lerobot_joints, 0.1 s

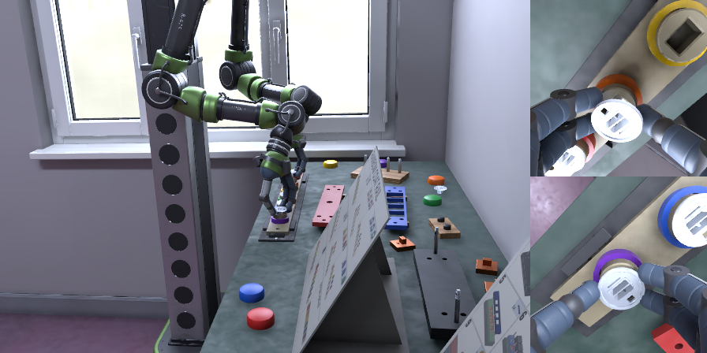R joints 1 -31 112 -32 -103 -55, 218 -280 56, 3 1 -100, 61 79 3, 29, tips 0 -23 145, 12 23 146, -12 23 146. L joints -42 -18 105 36 -96 78, 219 18 57, 2 4 -100, -82 -57 -4, 24, tips 0 20 144, 12 -21 145, -12 -21 146. Torso joints 708. Base. Camera 392 -1618 557, -15 94 -29, 99 14 -5
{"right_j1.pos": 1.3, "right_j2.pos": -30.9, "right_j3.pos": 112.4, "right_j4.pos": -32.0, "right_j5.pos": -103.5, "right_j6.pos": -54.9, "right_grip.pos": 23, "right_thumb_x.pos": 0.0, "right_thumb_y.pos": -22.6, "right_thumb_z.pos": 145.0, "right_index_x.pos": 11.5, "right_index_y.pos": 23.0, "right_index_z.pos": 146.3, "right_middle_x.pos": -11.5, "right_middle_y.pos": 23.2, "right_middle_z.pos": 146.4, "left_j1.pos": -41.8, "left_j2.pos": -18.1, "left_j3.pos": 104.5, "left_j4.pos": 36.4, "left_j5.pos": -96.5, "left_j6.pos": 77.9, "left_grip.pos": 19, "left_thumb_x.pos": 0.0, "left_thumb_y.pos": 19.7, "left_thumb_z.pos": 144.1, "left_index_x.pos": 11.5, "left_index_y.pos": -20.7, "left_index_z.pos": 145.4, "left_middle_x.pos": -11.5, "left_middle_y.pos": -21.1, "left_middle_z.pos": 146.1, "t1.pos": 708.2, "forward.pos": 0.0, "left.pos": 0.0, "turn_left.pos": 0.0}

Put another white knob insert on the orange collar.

{"right_j1.pos": 1.3, "right_j2.pos": -30.6, "right_j3.pos": 111.0, "right_j4.pos": -31.8, "right_j5.pos": -102.5, "right_j6.pos": -54.3, "right_grip.pos": 11, "right_thumb_x.pos": 0.0, "right_thumb_y.pos": -15.5, "right_thumb_z.pos": 142.9, "right_index_x.pos": 11.5, "right_index_y.pos": 16.3, "right_index_z.pos": 144.4, "right_middle_x.pos": -11.5, "right_middle_y.pos": 14.3, "right_middle_z.pos": 143.4, "left_j1.pos": -41.7, "left_j2.pos": -17.8, "left_j3.pos": 103.1, "left_j4.pos": 36.3, "left_j5.pos": -95.6, "left_j6.pos": 77.2, "left_grip.pos": 16, "left_thumb_x.pos": 0.0, "left_thumb_y.pos": 22.7, "left_thumb_z.pos": 145.1, "left_index_x.pos": 11.5, "left_index_y.pos": -21.7, "left_index_z.pos": 146.4, "left_middle_x.pos": -11.5, "left_middle_y.pos": -22.1, "left_middle_z.pos": 146.1, "t1.pos": 708.2, "forward.pos": 0.0, "left.pos": 0.1, "turn_left.pos": 0.0}
